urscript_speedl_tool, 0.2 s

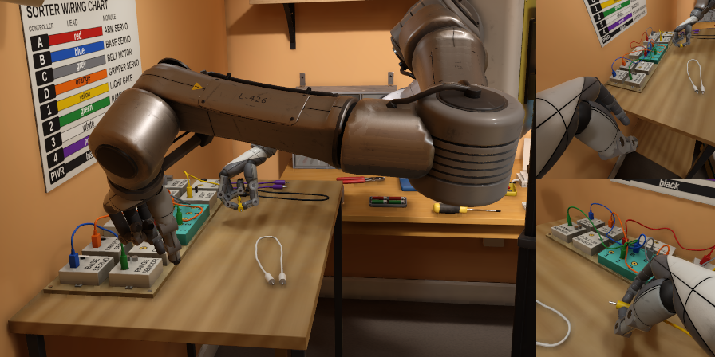R -83 498 1442, 4 90 -43, -100 0 -9, 0, tips 18 40 121, 19 62 123, 7 49 67, -11 46 60. L -152 342 835, 27 94 21, 62 0 -79, 10, tips 15 -32 134, 16 -70 135, 7 -47 80, -11 -43 71. Base. Camera 545, -1 28 96, 100 4 0

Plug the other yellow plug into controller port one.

speedl(in_tool([0.053, 0.025, -0.078, 0.11, -0.68, -0.35]), a=5) # right
rq_move(255) # right
set_thumb([0.000, 0.000, 0.000]) # right
set_index([0.000, 0.000, 0.000]) # right
set_middle([0.000, 0.000, 0.000]) # right
set_ring([0.000, 0.000, 0.000]) # right
speedl(in_tool([0.000, 0.000, 0.000, 0.00, 0.00, 0.00]), a=5) # left
rq_move(228) # left
set_thumb([0.000, 0.000, 0.000]) # left
set_index([0.000, 0.000, 0.000]) # left
set_middle([0.000, 0.000, 0.000]) # left
set_ring([0.000, 0.000, 0.000]) # left
set_base([0.000, 0.000, 0.00])
